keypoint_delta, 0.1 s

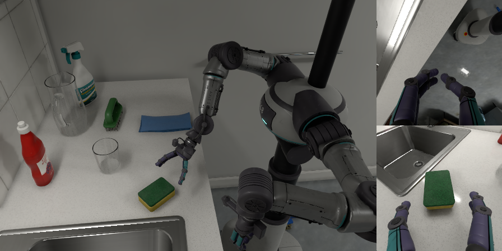R -51 648 592, -57 62 -54, -69 -1 72, 83, tips 0 -49 96, 8 49 97, -8 49 96. L 122 584 334, 1 100 0, 80 -1 59, 3, tips 0 8 96, 8 -7 96, -8 -7 97. Camera 715, 0 62 78, 100 -1 0

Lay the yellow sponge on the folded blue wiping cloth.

R500500500500500500500500500t500500500i500500500m500499501 L500500500503499503496499498t500500500i500500500m500500500
